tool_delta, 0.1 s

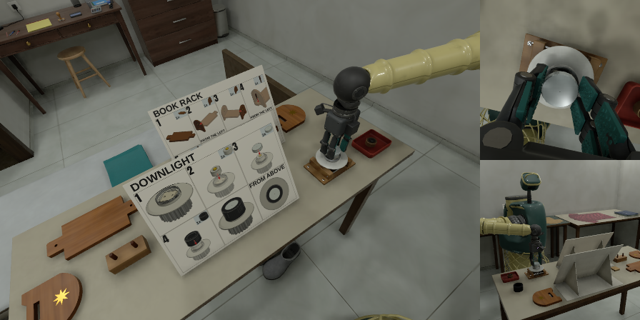R 246 587 533, 0 100 0, 84 0 54, 44. Camera 680, -8 75 65, 99 11 0

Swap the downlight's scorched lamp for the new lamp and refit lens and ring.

R500500501500500500534
